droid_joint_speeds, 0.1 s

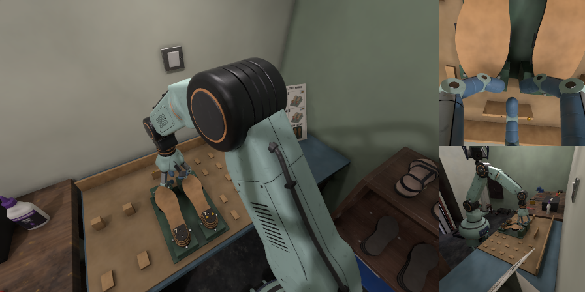R joints -10 27 95 -2 51 -56, 498 91 107, -1 0 -100, 39 92 -1, 24, tips 0 -20 133, 17 10 133, -17 10 133. Torso joints 280. Base. Camera 43 167 676, 63 -38 -68, -52 -86 0

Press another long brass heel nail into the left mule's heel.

[0.00, 0.55, -0.95, 0.04, 0.42, -0.77, 0.83, 0.000, 0.000, 0.000, 0.000, 0.000, 0.000, 0.000, 0.000, 0.000, 0.000, 0.000, 0.000, 0.00]
